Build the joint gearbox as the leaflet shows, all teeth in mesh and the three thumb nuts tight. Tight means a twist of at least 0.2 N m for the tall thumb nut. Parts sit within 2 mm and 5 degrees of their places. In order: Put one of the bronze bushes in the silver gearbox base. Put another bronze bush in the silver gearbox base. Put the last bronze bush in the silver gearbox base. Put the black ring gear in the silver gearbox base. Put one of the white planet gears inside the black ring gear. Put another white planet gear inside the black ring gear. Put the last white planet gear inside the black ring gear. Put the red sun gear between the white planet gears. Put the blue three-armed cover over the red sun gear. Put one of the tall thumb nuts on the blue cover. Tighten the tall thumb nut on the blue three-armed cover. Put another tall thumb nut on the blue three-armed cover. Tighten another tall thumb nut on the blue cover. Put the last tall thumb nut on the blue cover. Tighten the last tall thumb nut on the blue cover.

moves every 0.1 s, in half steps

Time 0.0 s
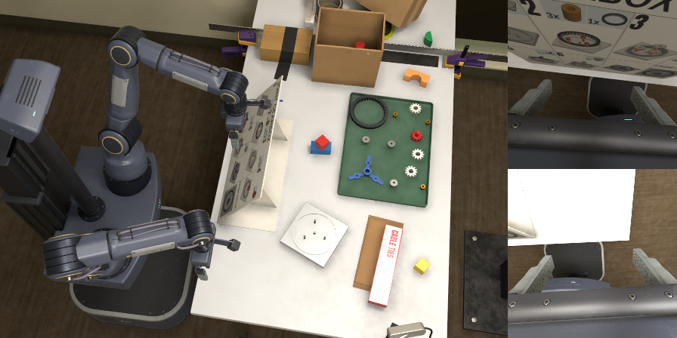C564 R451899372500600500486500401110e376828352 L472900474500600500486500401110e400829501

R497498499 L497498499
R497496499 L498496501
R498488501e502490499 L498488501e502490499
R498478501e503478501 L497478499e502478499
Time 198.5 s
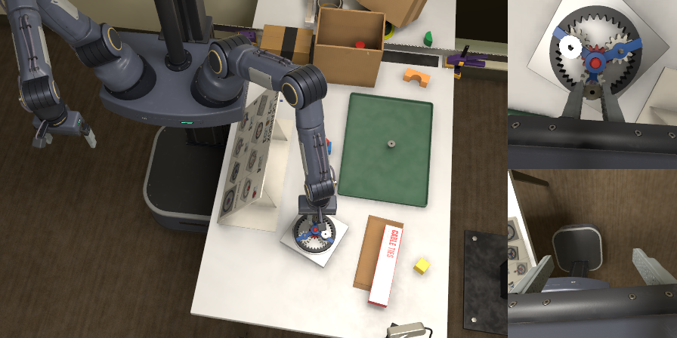C564 R364846436500600500401500514110e343774511 L530939415501600500401501514023e518812454

L499498503501606502500
L499498503501604502500
L499498503500604500500
L498498501500592500500
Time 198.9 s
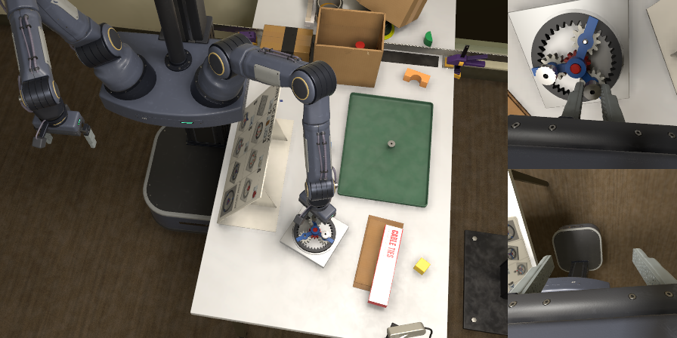C564 R364846436500600500401500514110e343774511 L530939415500600500438500579023e524814458

L498498501500574500500
L498498501500566500500
L499498503500562500500
L499498503500548500500
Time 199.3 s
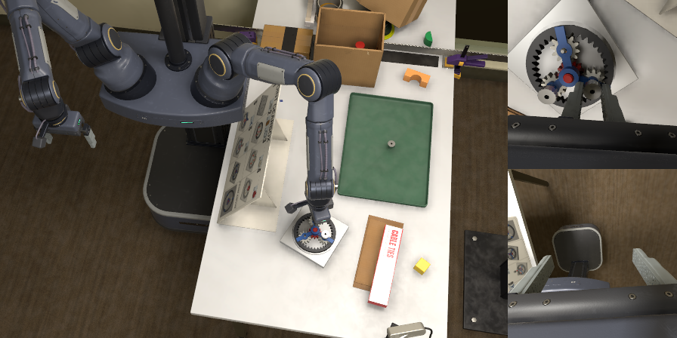C564 R364846436500600500401500514110e343774511 L530939415500600500480500598024e527816461

L498498501500532500500
L498498501500524500500
L498498501500522500500
L498498501500522500500
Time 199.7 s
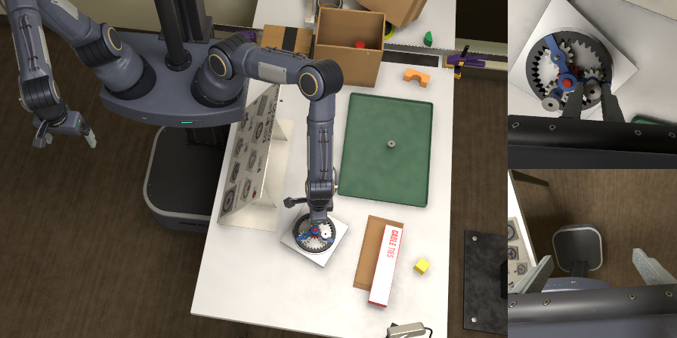C564 R364846436500600500401500514110e343774511 L530939415500600501499499600023e529817462

L498498501500524500500
L498500501500540500500
L498500501500554500500
L499500503500548500500
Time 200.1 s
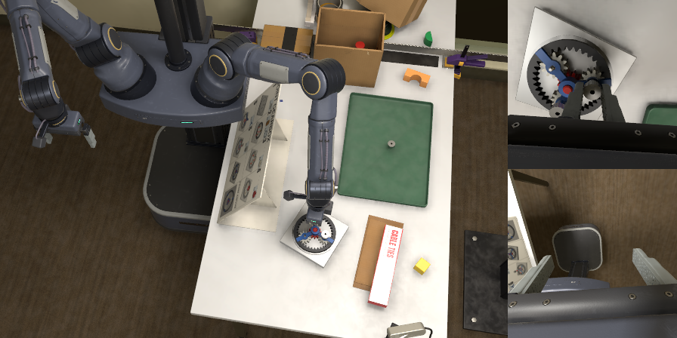C564 R364846436500600500401500514110e343774511 L530939415501600501529499596024e530818463

L498498501500492500500
L498498501
hold
hold
hold
